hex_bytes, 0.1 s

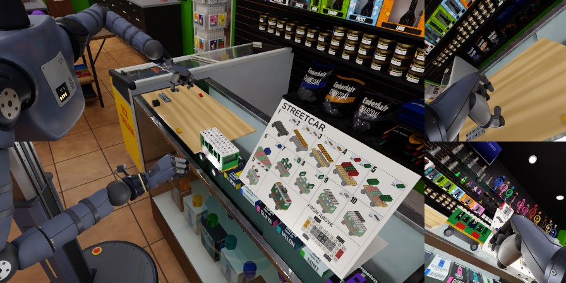R -77 601 699, 78 50 38, 45 -87 22, 0, tips 21 44 80, 18 47 124, 6 43 74, -10 40 66, -22 39 60. L -127 550 1161, 1 100 1, -86 1 -52, 23, tips 16 -20 107, 16 -74 108, 6 -43 74, -10 -40 66, -21 -39 60. Base. Camera 674, 0 58 82, 100 0 0

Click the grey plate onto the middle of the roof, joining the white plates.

800800800800800800FFF8008008008008008008008008008008008008008008006D38168387FE8057F6C19800800800800800800800800800800800800800800800800800800
